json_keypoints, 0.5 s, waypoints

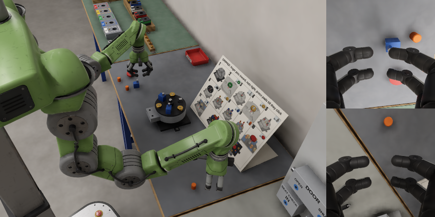R 425 -398 100, 0 0 -100, 76 65 0, 29, tips 18 -23 130, 18 23 131, -18 23 131, -18 -22 130. L 614 282 77, 0 0 -100, -84 54 0, 20, tips 18 18 130, 18 -18 131, -18 -18 130, -18 18 131. Base. Camera -75 -721 1012, 46 55 -70, 76 -65 -1
{"right": {"points": [425.1, -398.1, 219.5, 406.1, -414.0, 99.6, 443.5, -382.0, 99.5], "thumb": [18.5, -22.6, 130.4], "index": [18.4, 22.6, 130.9], "middle": [-18.4, 22.7, 130.8], "ring": [-18.4, -22.5, 130.4]}, "left": {"points": [613.9, 282.4, 197.3, 596.9, 292.8, 77.3, 630.6, 271.0, 77.3], "thumb": [18.5, 18.1, 130.3], "index": [18.4, -18.1, 130.6], "middle": [-18.4, -18.0, 130.3], "ring": [-18.4, 17.8, 130.7]}, "base": [0.0, 0.0, 0.000]}

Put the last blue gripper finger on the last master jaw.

{"right": {"points": [425.0, -398.3, 219.5, 406.1, -414.2, 99.6, 443.3, -382.3, 99.5], "thumb": [18.5, -23.0, 130.7], "index": [18.4, 23.0, 131.3], "middle": [-18.4, 22.9, 130.0], "ring": [-18.4, -22.2, 130.7]}, "left": {"points": [607.5, 305.5, 182.7, 589.6, 314.6, 62.7, 625.4, 295.9, 62.7], "thumb": [18.5, 18.0, 130.3], "index": [18.4, -18.0, 130.6], "middle": [-18.4, -18.2, 130.3], "ring": [-18.4, 18.0, 130.9]}, "base": [-0.1, 0.0, 0.000]}
